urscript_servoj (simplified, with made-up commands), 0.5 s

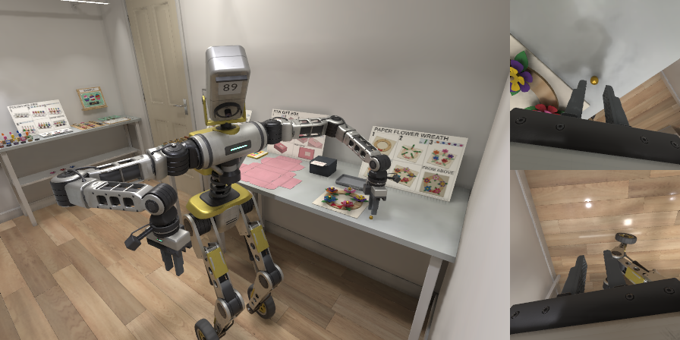R joints 75 92 -72 126 -88 92 -75, 309 -374 153, 0 0 -100, -94 -34 0, 28. L joints 88 70 -105 88 90 -73 65, 438 425 46, 0 0 -100, 72 -69 -1, 27. Torso joints 393. Base. Camera 886 -546 672, -71 57 -40, 64 77 -4
right: servoj([1.3048, 1.6035, -1.2545, 2.2049, -1.5364, 1.6086, -1.3150])
right: rq_move(191)
left: servoj([1.5416, 1.2142, -1.8387, 1.5424, 1.5647, -1.2792, 1.1416])
left: rq_move(191)
set_torso([0.393])
set_base([0.000, 0.000, 0.0000])

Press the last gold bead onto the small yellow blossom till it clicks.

left: servoj([1.5090, 1.2060, -1.8432, 1.5294, 1.5563, -1.2422, 1.1400])
set_base([0.000, 0.000, -0.0001])
